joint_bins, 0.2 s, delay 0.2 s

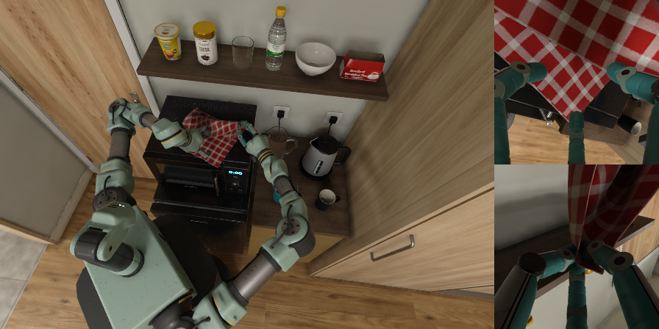R joints 102 2 -119 73 -98 -36 170, 578 253 403, 13 99 3, -81 9 57, 0, tips 0 -3 146, 8 3 149, -5 4 149. L joints 93 65 -69 142 -154 134 40, 423 323 328, 52 18 -84, 79 29 55, 70, tips 0 43 147, 37 -21 146, -37 -21 146. Torso joints 487. Camera 174 -247 1173, 34 39 -86, 79 -62 3

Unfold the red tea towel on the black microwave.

128 128 128 128 128 128 128 99 128 128 128 128 128 128 128 128 128 121 125 121 124 119 124 133 125 128 128 128 128 128 128 128 128 128 128
